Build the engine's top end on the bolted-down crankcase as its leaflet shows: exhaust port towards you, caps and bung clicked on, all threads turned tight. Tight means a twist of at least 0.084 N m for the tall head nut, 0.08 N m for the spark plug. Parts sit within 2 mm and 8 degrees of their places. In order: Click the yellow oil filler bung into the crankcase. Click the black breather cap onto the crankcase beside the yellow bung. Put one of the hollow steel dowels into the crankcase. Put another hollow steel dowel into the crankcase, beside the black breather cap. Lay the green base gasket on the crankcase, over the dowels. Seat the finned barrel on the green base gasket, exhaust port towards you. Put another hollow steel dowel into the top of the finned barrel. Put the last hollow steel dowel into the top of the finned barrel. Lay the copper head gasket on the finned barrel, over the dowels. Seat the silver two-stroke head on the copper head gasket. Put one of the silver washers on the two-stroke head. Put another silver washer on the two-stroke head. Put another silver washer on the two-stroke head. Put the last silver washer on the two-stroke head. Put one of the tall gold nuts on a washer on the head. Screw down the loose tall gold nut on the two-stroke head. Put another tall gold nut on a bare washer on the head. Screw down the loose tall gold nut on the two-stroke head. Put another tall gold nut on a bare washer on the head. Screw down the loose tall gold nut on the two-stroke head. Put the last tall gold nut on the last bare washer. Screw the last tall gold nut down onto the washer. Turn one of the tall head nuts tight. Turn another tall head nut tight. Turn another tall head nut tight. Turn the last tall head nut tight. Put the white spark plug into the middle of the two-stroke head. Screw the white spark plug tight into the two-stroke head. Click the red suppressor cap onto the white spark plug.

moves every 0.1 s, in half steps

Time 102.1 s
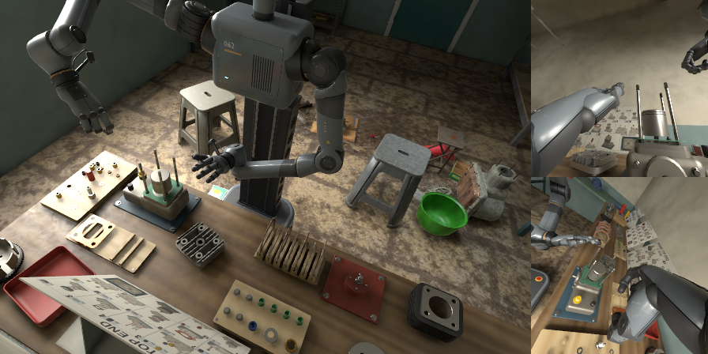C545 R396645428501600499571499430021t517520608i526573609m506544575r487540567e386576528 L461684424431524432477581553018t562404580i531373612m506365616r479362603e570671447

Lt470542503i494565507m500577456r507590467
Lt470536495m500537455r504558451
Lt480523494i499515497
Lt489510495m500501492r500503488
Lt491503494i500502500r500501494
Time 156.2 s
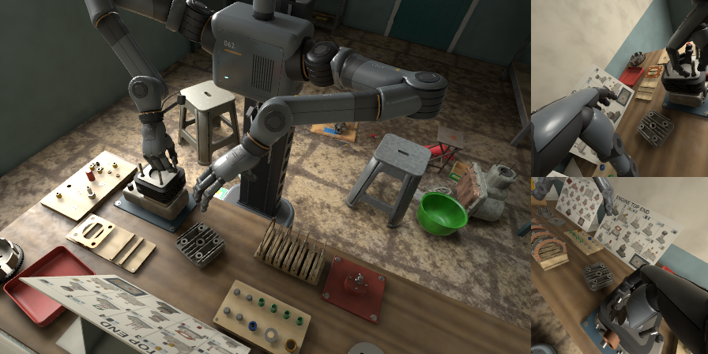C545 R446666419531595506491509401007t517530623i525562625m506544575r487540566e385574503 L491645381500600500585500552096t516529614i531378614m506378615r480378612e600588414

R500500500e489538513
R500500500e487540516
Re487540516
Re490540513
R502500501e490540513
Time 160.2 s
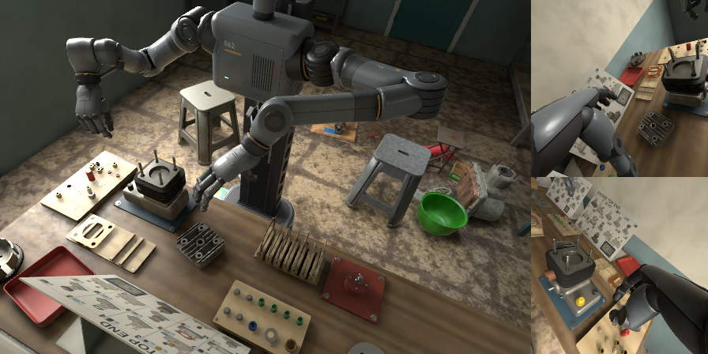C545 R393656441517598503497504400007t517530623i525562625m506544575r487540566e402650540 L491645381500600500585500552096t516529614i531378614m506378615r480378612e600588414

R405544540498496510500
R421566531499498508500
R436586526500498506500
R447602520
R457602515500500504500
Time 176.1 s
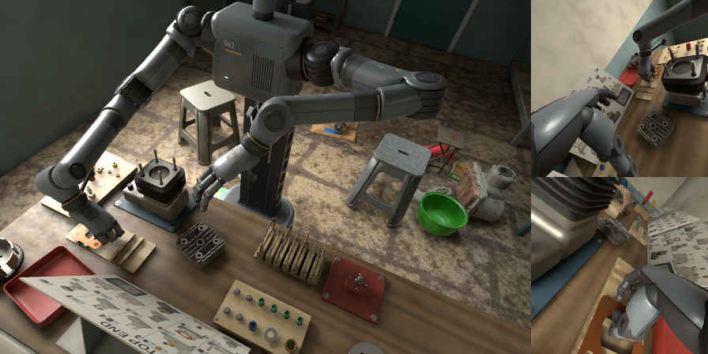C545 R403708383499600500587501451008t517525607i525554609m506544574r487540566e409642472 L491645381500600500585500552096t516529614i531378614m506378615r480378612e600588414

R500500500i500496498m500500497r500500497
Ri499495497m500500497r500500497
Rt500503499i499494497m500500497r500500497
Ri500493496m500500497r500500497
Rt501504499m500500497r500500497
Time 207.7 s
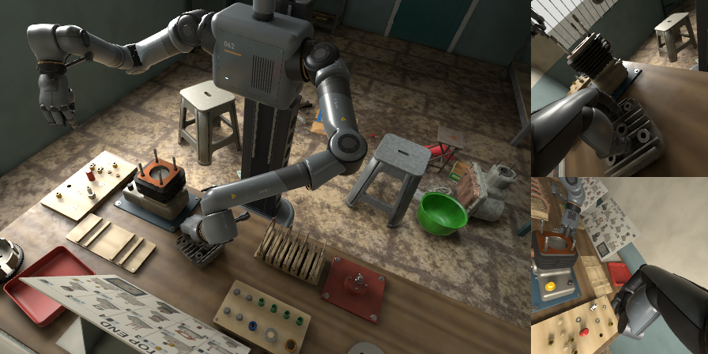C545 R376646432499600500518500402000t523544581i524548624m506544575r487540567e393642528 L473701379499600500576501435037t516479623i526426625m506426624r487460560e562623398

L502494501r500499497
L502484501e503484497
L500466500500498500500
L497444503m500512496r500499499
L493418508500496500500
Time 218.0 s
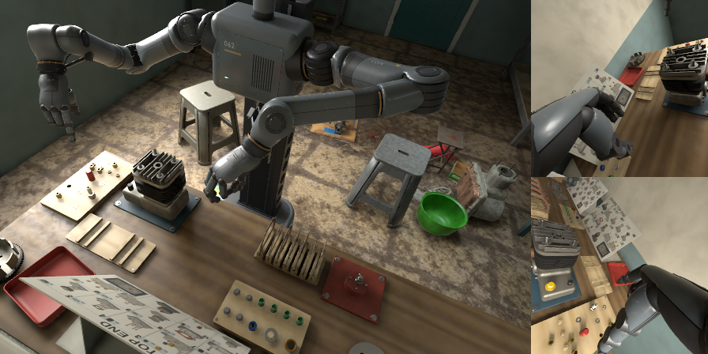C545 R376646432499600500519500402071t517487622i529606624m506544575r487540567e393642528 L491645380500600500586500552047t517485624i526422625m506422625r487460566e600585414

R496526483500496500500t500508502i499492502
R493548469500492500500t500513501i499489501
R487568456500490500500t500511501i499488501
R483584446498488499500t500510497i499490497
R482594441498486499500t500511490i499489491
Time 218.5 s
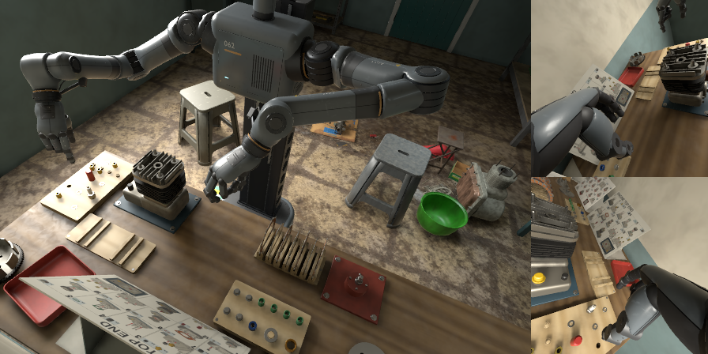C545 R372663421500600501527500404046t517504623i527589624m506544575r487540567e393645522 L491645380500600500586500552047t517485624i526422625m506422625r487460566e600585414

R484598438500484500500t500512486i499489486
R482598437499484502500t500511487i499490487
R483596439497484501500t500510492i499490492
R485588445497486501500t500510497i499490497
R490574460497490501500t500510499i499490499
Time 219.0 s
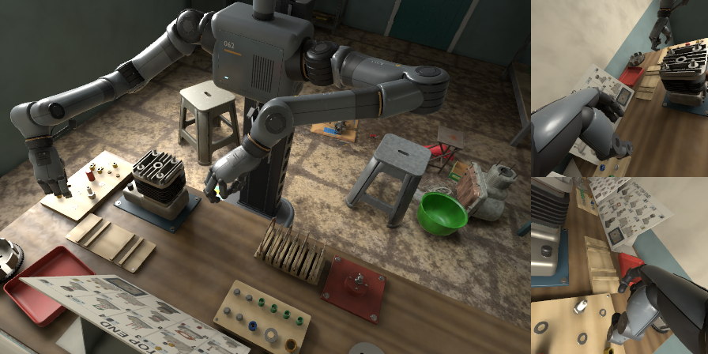C545 R368689406500600501541500409020t517521608i526571609m506544575r487540567e396647506 L491645380500600500586500552047t517485624i526422625m506422625r487460566e600585414

R493558475t500504499i500498499 L502500501
R495544491t501507498i500493497m500500498r500500498 L501500503
R498530499499500502500t500498500i499496500m500499500r500500499 L499500502
R499516502t500500501m500500501
R502506501t500500501r500500501
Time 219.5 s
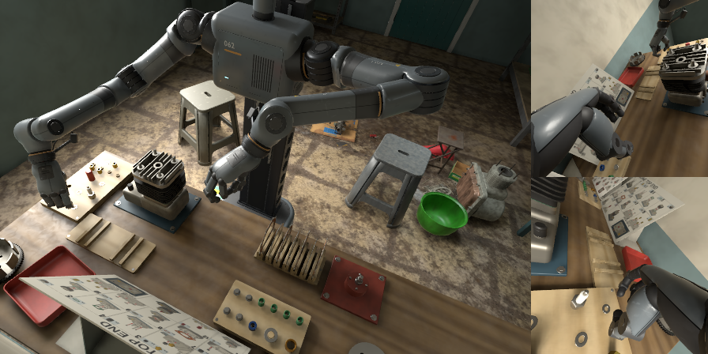C545 R366698404500600500542500409012t517525608i526564608m506544574r487540566e398649501 L491645380500600500586500552047t517485624i526422625m506422625r487460566e600585414

Rt500503500
R503500499t501505498i500495498m500500499r500501500 L502500501
Rt501512495i499488494m500500497r500500497
Rt500501500i500501500m500499500r500500501
R500506500m500500501r500500501
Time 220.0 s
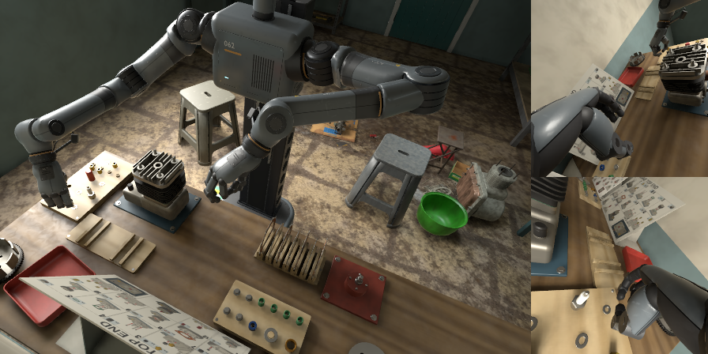C545 R367698404499600500542500409002t518533606i525559607m506544574r487540566e398649501 L492645380500600500586500552047t517485624i526422625m506422625r487460566e600585414

R501516503
R502526505
R502530505
R503530503
R501526503
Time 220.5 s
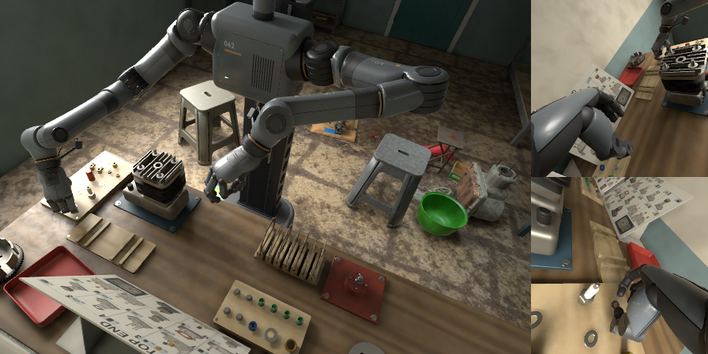C545 R367705405500600500542500409009t517529607i526564608m506544575r487541567e399650501 L492645380500600500586500552047t517485624i526422625m506422625r487460566e600585414

R500518500
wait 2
Rt500502500i500498500
Rt500505500i500496500
Ri500496500
Ri500496500
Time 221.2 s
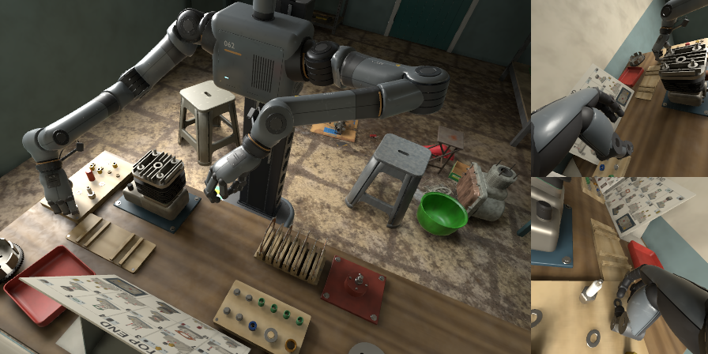C545 R367707405499600500542500409003t518532607i525561608m506544575r487541567e400651501 L492645380500600500586500552047t517485624i526422625m506422625r487460566e600585414

Ri500496501
Rt500499500i500499500m500500499r500500499
Rt500501499i500497498m500500497r500500497
Rt501503499i500497498
R497502503i500496499m500500497r500500497
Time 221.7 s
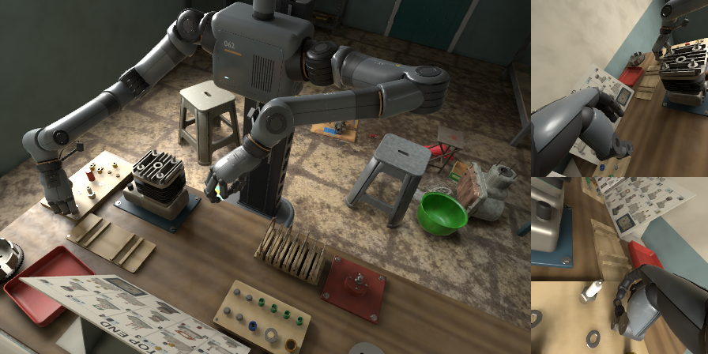C545 R368707405499600500542500409003t517532607i525559608m506544573r487541564e400651501 L492645380500600500586500552047t517485624i526422625m506422625r487460566e600585414

Rt500503499m500500497r500500497
R499502502t500503499m500500497r500500497 L498500499
Ri500496498m500500497r500500497
hold
Rm500500497r500501498
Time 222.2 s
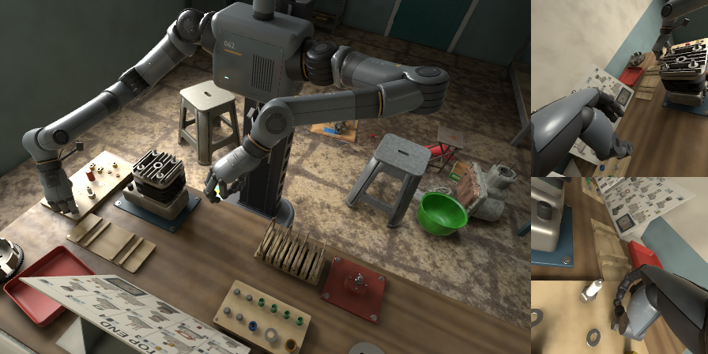C545 R367707405499600500542500409003t517532607i525559609m506544568r487541560e400651501 L491645380500600500586500552047t517485624i526422625m506422625r487460566e600585414

R500494500
R500488500
Rm500500498r500501499
R500496500 L502498501
hold
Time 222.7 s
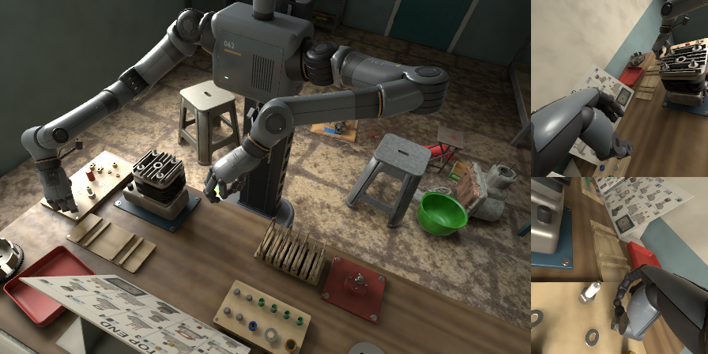C545 R367705405500600500542500409003t517532608i525559609m506544566r487542559e400651501 L491645380500600500586500552047t517485624i526422625m506422625r487460566e600585414

hold
R500484500t501505498i500496498
R503468499t501508496i499493496
R513446501t501509496i499491496r500500499
R525428503t501510496i499491495m500501499
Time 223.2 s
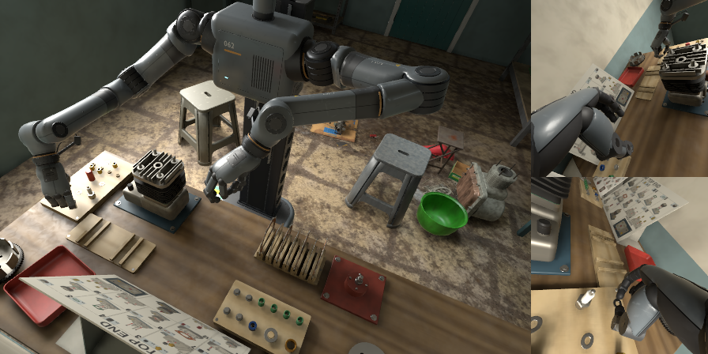C545 R368698405499600500542500409003t517532607i525559609m506544565r487542558e398650503 L491645380500600500586500552047t517485624i526422625m506422625r487460566e600585414

R535408503r500500498
R542396502t502510496
R556402501
R570416502
R587434502
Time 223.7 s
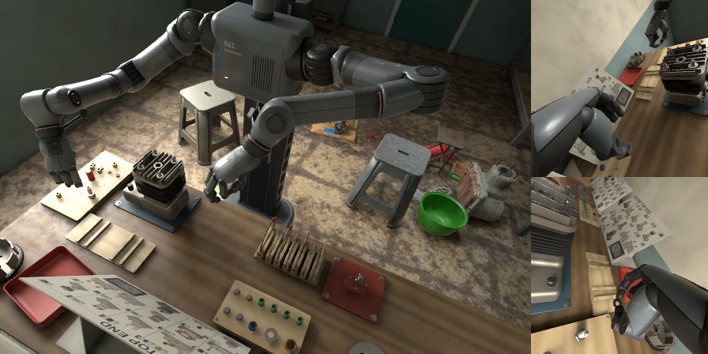C545 R380675405499600500542500409003t517533608i525559609m506545564r486542556e396648507 L492645380500600500586500552047t517485624i526422625m506422625r487460566e600585414

R603448502
R613458502
R618464502
R618466502e517516483
R618466502
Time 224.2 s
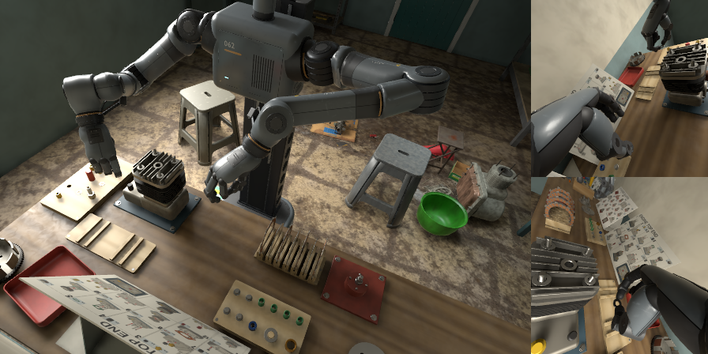C545 R410662405499600500542500409003t517533608i525559609m506545564r486542556e399651506 L492645380500600500586500552047t517485624i526422625m506422625r487460566e600585414

R616466501
R607468502
R585476502
R562486501
R532502502 L497500501
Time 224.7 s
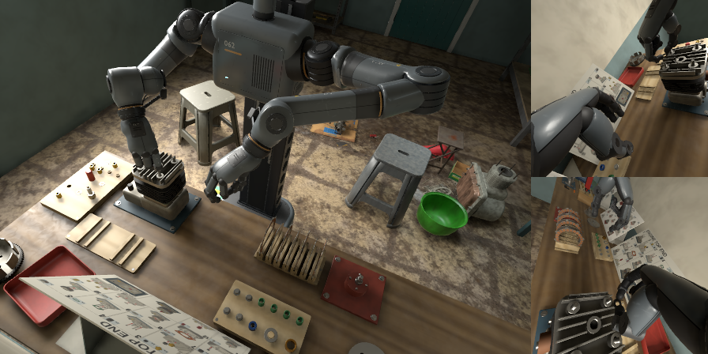C545 R439654405499600500542500409003t517533608i525559609m506545564r486542556e402652498 L492645380500600500586500552047t517485624i526422625m506422625r487460566e600585414

R510514502
R502514501
L500500500
hold
hold
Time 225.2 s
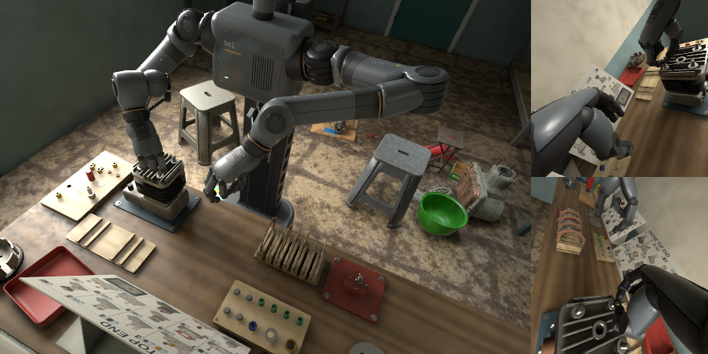C545 R440657405500600500542500409003t517533608i525559609m506545564r486542556e403653499 L491645380500600500586500552047t517485624i526422625m506422625r487460566e600585414

R502504494
R504508491
R501508492
R500506494
R500504496
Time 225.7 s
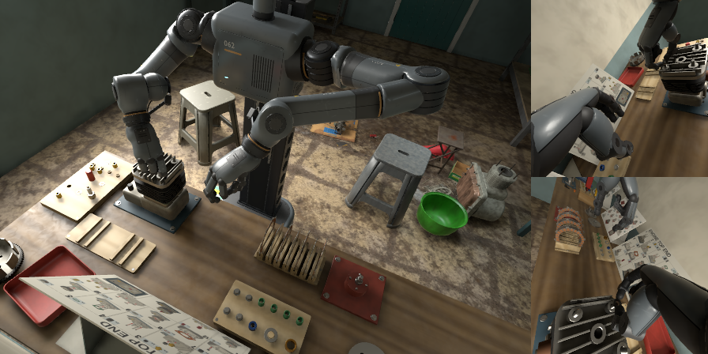C545 R440658403500600500542500409003t517533608i525559609m506545564r486542556e403653498 L491645380500600500586500552047t517485624i526422625m506422625r487460566e600585414

R499504497
R501504498
R501504498
hold
R500504500
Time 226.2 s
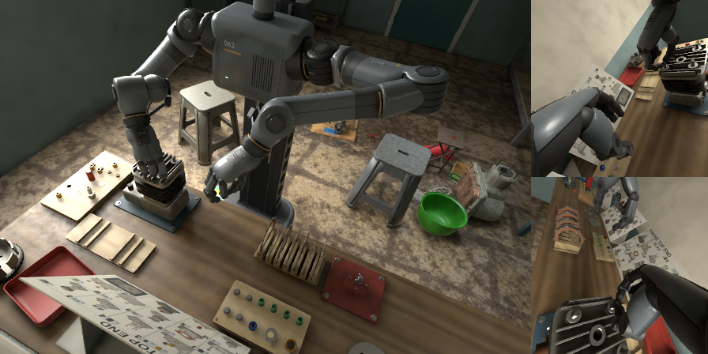C545 R440659403500600500542500409003t517532608i525559609m506545564r486542556e403653498 L491645380500600500586500552047t517485624i526422625m506422625r487460566e600585414

R499506502
R499508502
hold
L500500500
hold
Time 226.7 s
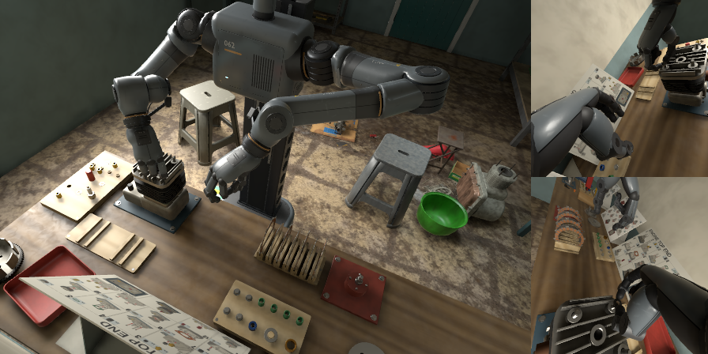C545 R440659403500600500542500409003t517533607i525559609m506545564r486542556e403653498 L492645380500600500586500552047t517485624i526422625m506422625r487460566e600585414

hold
R497504501
hold
hold
hold
R498502499
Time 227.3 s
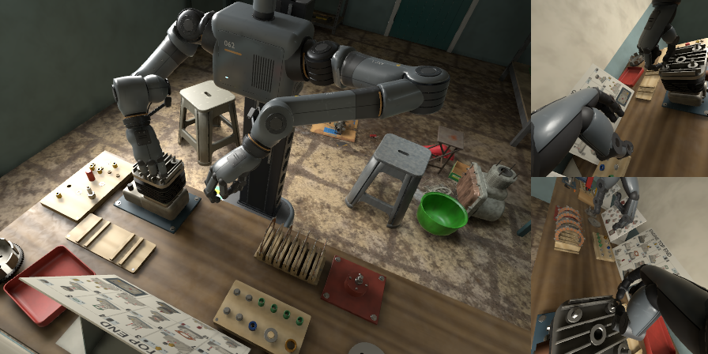C545 R440659403500600500542500409003t517533607i525559609m506545564r486542556e403653498 L492645380500600500586500552047t517485624i526422625m506422625r487460566e600585414

hold
R500502500
R502502501
R501502503
hold
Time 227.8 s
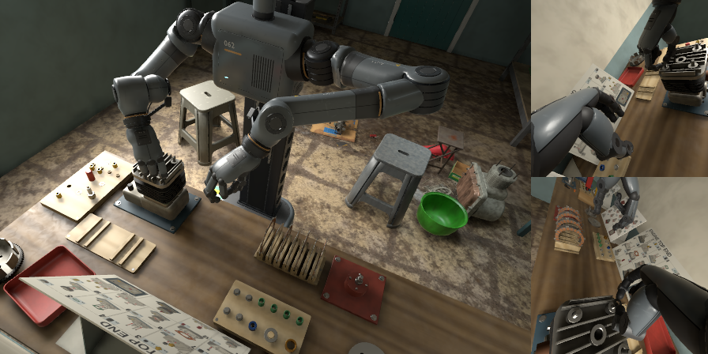C545 R440659403500600500542500409003t517533607i525559609m506545564r486542556e403653498 L491645380500600500586500552047t517485624i526422625m506422625r487460566e600585414

hold
R499502502
R497502501
hold
hold
R500502500 L500500500
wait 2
R498502499
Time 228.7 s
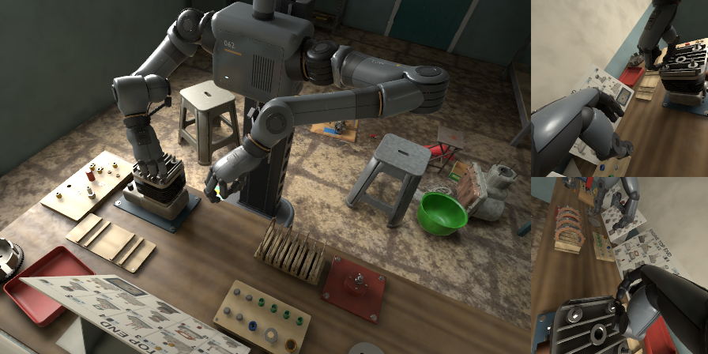C545 R440659403500600500542500409003t517533607i525559609m506545564r486542556e403653498 L492645380500600500586500552047t517485624i526422625m506422625r487460566e600585414

R497502501
R496502499
hold
R501500496
hold
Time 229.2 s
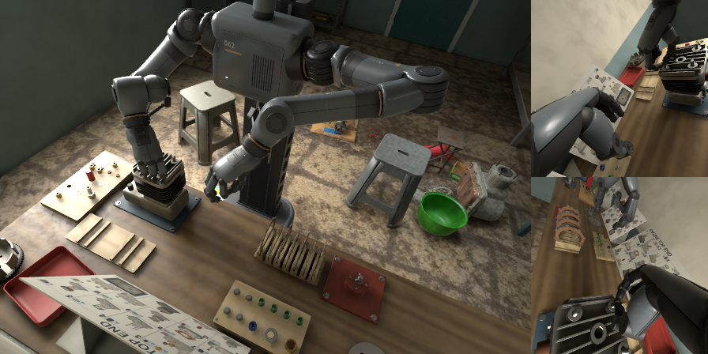C545 R440659403500600500542500409003t517533608i525559609m506545564r486542556e403653498 L492645380500600500586500552047t517485624i526422625m506422625r487460566e600585414

R503500497
Rt503506497i500493496r500500501
R504500500t503504498i500496497m500499502r500500502
R504500501i500496498m500499503r500499503
R501500503
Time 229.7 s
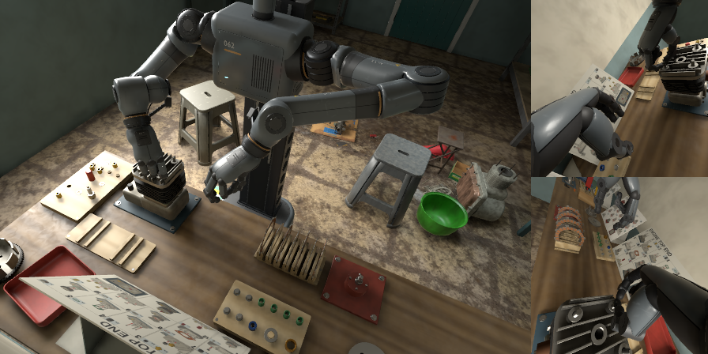C545 R440660403500600500542500409003t518532608i525558609m506544566r487542558e403653498 L491645380500600500586500551047t517485624i526422625m506422625r487460566e600585414

R499498502m500500503r500499503
R497498501
Rm500500502
R501500498r500500501
hold
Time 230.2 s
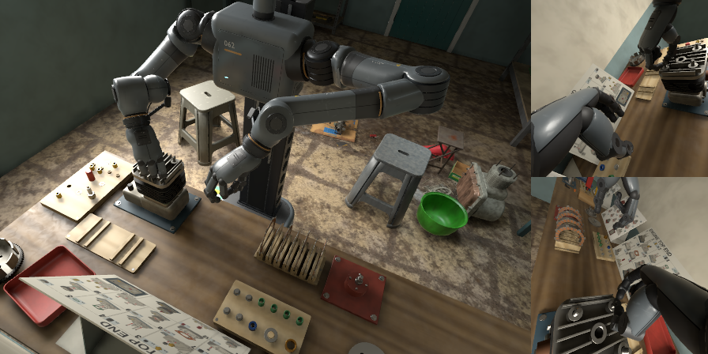C545 R440659403500600500542500409003t518532608i525559609m506544569r487541561e403653498 L492645380500600500586500552047t517485624i526422625m506422625r487460566e600585414

hold
hold
L500500500
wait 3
R501506498
R503510499
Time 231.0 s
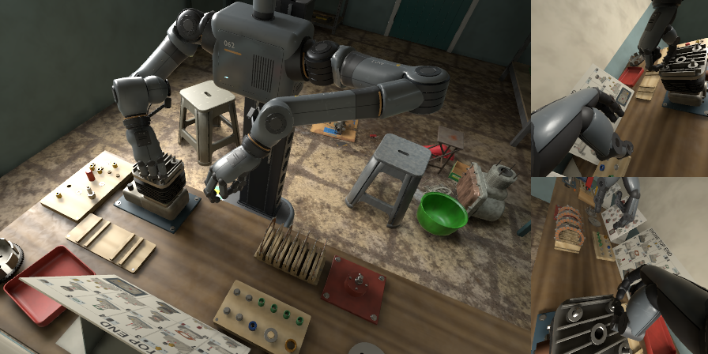C545 R440660403500600500542500409003t518532608i525558609m506544569r487541561e403653498 L491645380500600500586500552047t517485624i526422625m506422625r487460566e600585414

R503512499
R501512498
hold
hold
hold
Rt500502499i500498499
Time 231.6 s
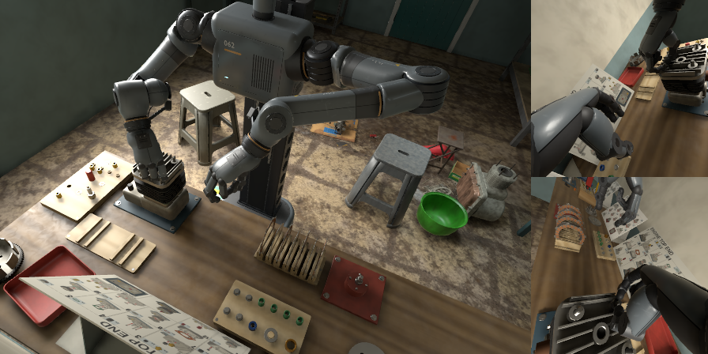C545 R440662403500600500542500409003t518532608i525558609m506544569r487541561e404654499 L491645380500600500586500551047t517485624i526422625m506422625r487460566e600585414

Rt500501500i500499500
Rt500499500i500501500
Rt500498500i500502500
Rt500497500i500504500
Rt500497500i500504500
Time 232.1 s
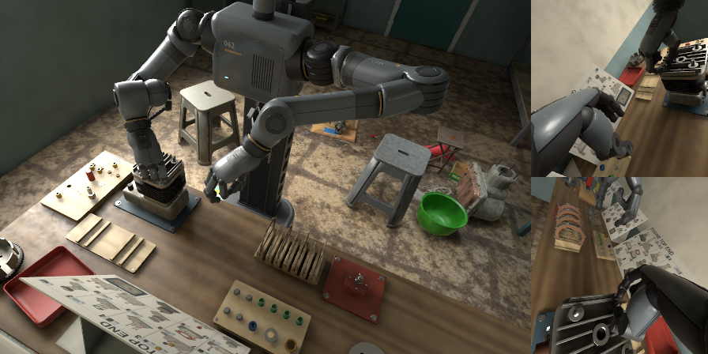C545 R440662403500600500542500409006t518530608i525560609m506544569r487541561e404654499 L492645380500600500586500552047t517485624i526422625m506422625r487460566e600585414

Ri500504500m500500501r500500501
Rt500499500m500500503r500499503
Rm500500504r500499504
Rt500501500m500500504
Rm500500503r500500502
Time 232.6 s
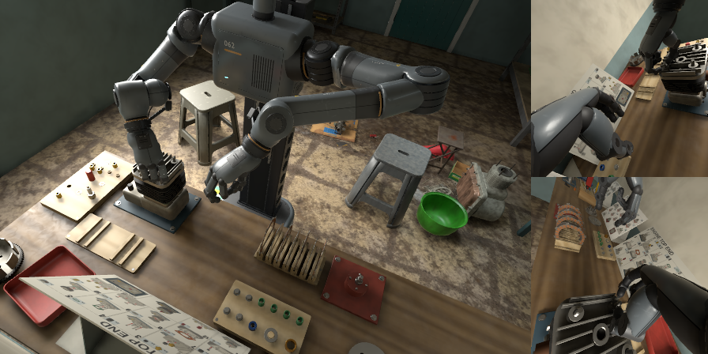C545 R440662403500600500542500409009t518528608i525564609m506544574r487540566e404654499 L492645380500600500586500552047t517485624i526422625m506422625r487460566e600585414

hold
Rr500500501
Rt499500500
hold
R500492500
R500478500
R490470503
R474470507
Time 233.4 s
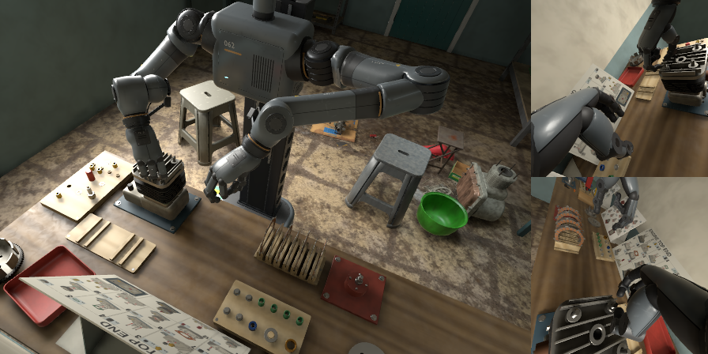C545 R440658403500600500542500409009t517529608i525564609m506544574r487540566e403653498 L492645380500600500586500552047t517485624i526422625m506422625r487460566e600585414

R446480511
R413492517e485494533
R390502523
R383504524
R381504524
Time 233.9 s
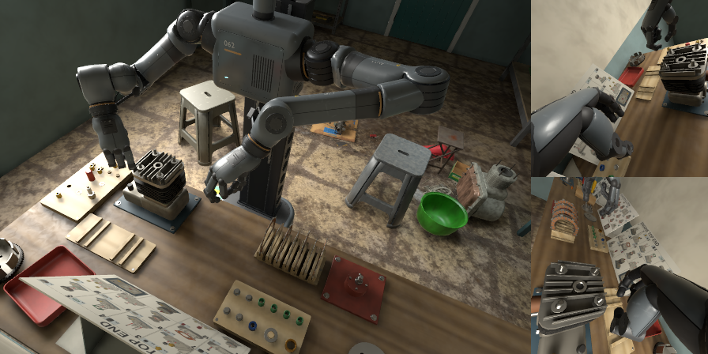C545 R419656408500600500542500409009t517529608i525564609m506544574r487540566e398650507 L491645380500600500586500552047t517485624i526422625m506422625r487460566e600585414

R381504524
R381506524
R383508524
R392520522
R406540519
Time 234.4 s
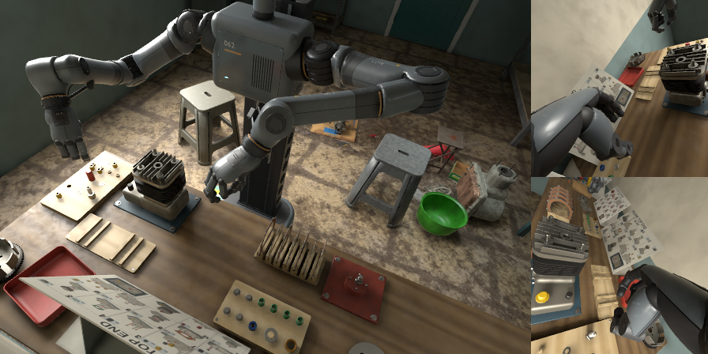C545 R384659415500600500542500409009t517529608i525564609m506544574r487540566e394645514 L491645380500600500586500552047t517485624i526422625m506422625r487460566e600585414

R423564515
R440584510
R453602509
R460610508
R470600505
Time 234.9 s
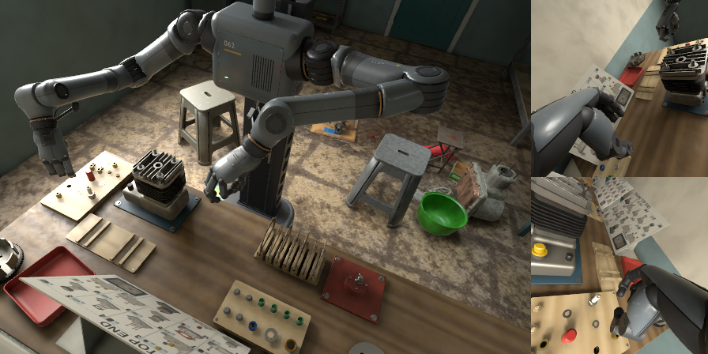C545 R368679418500600500542500409009t517529608i525564609m506544574r487540566e396648515 L492645380500600500586500552047t517485624i526422625m506422625r487460566e600585414

R480582503
R488562502
R496544500
R500526500
hold
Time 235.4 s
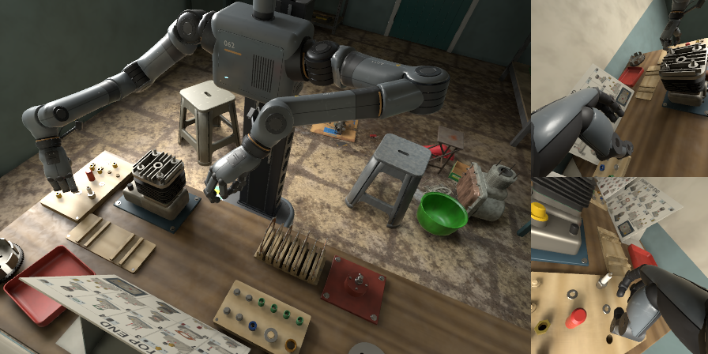C545 R364698419500600500542500409009t517529608i525564609m506544574r487540566e399651514 L491645380500600500586500552047t517485624i526422625m506422625r487460566e600585414

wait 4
R499500502
hold
hold
hold
R501510503
